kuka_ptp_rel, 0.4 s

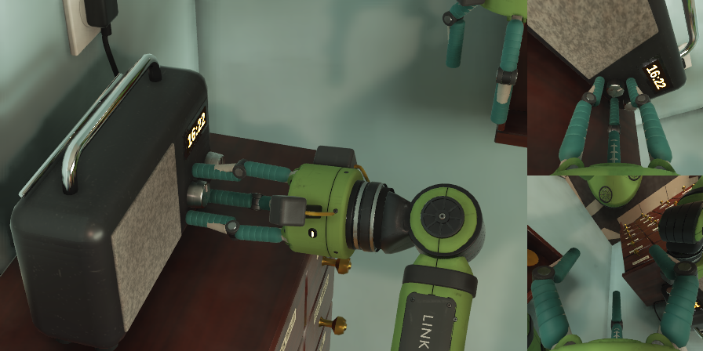R joints 102 38 -48 134 -45 115 -70, 246 -147 1265, 0 0 -100, 0 100 0, 102. L joints 33 5 -64 125 -40 -90 -47, 501 -30 1170, 99 -5 -10, 9 -16 98, 39. Torso joints 826. Camera 259 592 1696, 23 -76 -60, -96 -28 0

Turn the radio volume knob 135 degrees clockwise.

L: PTP_REL {A1 -0.01, A2 -0.04, A3 0.01, A4 -0.05, A5 0.00, A6 0.00, A7 -0.01}
L: GRIP(21.6)
